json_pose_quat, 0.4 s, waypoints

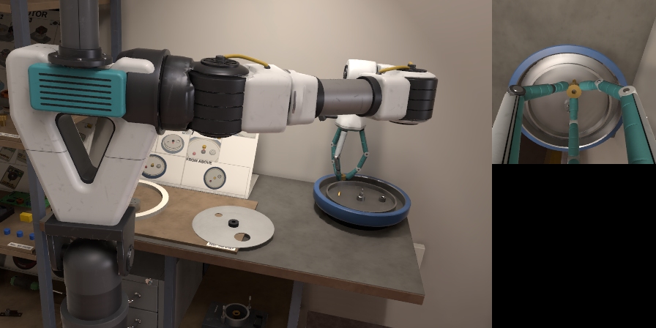R 542 -548 111, 0 -1 -100, 83 -55 1, 20, tips 0 -16 199, 14 8 199, -15 8 199. Base. Camera -708 -255 633, 92 -1 -38, 2 -100 8
{"arm": {"position": [0.542, -0.548, 0.111], "rotation": [0.003, 0.881, 0.474, 0.000], "gripper": 0.020, "thumb": [0.000, -0.016, 0.199], "index": [0.014, 0.008, 0.199], "middle": [-0.015, 0.008, 0.199]}, "base": [0.000, 0.000, 0.000]}

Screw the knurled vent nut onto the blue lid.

{"arm": {"position": [0.543, -0.549, 0.086], "rotation": [0.002, 0.856, 0.517, 0.000], "gripper": 0.006, "thumb": [0.000, -0.006, 0.196], "index": [0.002, 0.000, 0.195], "middle": [-0.001, -0.001, 0.194]}}
